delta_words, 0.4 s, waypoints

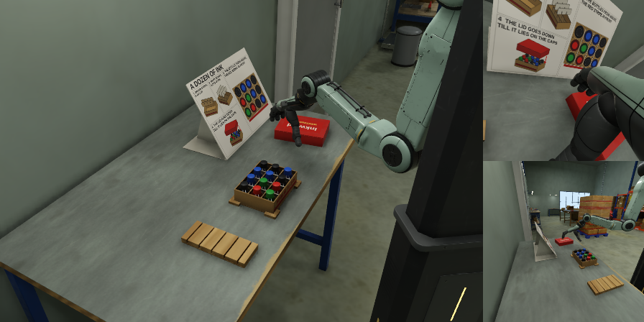R 145 733 1258, -3 100 0, -37 -1 93, 115, tips 20 -37 132, 27 148 133, 5 148 134, -16 149 129. Base. Camera 842, -1 56 83, 100 1 0

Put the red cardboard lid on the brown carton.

R right 42 down 10 away 99 cw 26 tipright 1t500500501i500500500m500500500r500500500 B500500500
